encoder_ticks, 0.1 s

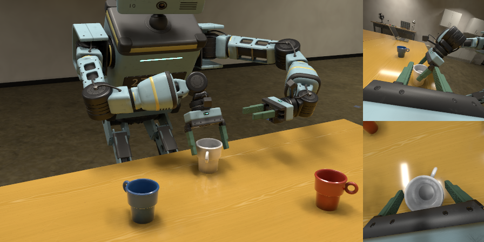R joints 108 13 -75 93 -135 92 70, 603 -2 78, 50 3 -87, 6 -100 0, 104. L joints 128 43 -115 74 17 63 -113, 607 138 178, -2 -100 -5, -100 2 -1, 50. Torso joints 279. Camera 1703 -601 621, -86 39 -34, 41 91 2
3277,2190,1191,3110,515,3097,2847,104,3503,2540,742,2895,2236,2766,764,50,279

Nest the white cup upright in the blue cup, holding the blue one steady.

3275,2189,1189,3105,512,3091,2846,70,3502,2540,742,2895,2236,2766,764,50,279
